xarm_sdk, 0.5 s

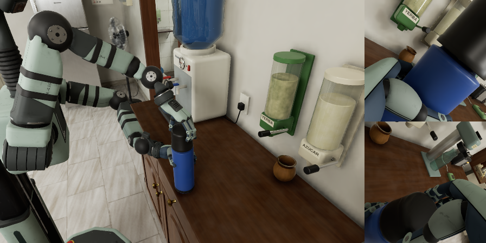R 493 -214 253, 1 0 -100, 54 -84 1, 76, tips 13 -7 104, 17 86 105, 3 78 105, -10 75 102. L 497 -220 135, 6 -100 1, -100 -6 0, 65, tips 13 1 104, 18 -78 107, 4 -75 105, -10 -76 102. Camera 263 -794 674, 32 79 -52, 92 -39 -3
right.set_servo_cartesian([493.4, -213.9, 253.1, 179.7, -0.2, 32.5])
right.set_gripper_position(801)
right.move_thumb(13.1, -6.8, 104.3)
right.move_index(17.5, 85.7, 105.4)
right.move_middle(3.3, 77.8, 105.3)
right.move_ring(-10.5, 75.2, 101.8)
left.set_servo_cartesian([496.7, -220.5, 135.3, -32.5, -89.6, 126.1])
left.set_gripper_position(687)
left.move_thumb(12.5, 1.4, 104.4)
left.move_index(17.6, -77.9, 106.7)
left.move_middle(3.7, -74.8, 105.4)
left.move_ring(-10.0, -76.4, 102.2)

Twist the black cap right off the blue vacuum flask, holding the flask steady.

right.set_servo_cartesian([493.7, -214.4, 252.3, 179.7, -0.2, 32.5])
right.set_gripper_position(541)
right.move_thumb(14.3, 42.7, 99.6)
right.move_index(16.7, 56.5, 105.8)
right.move_middle(3.9, 60.6, 102.3)
right.move_ring(-10.5, 74.2, 101.9)
left.set_servo_cartesian([496.9, -220.6, 135.4, -60.3, -89.4, 153.8])
left.set_gripper_position(532)
left.move_thumb(10.8, -41.3, 99.4)
left.move_index(17.6, -62.0, 107.7)
left.move_middle(3.3, -58.6, 102.3)
left.move_ring(-9.3, -65.5, 102.1)
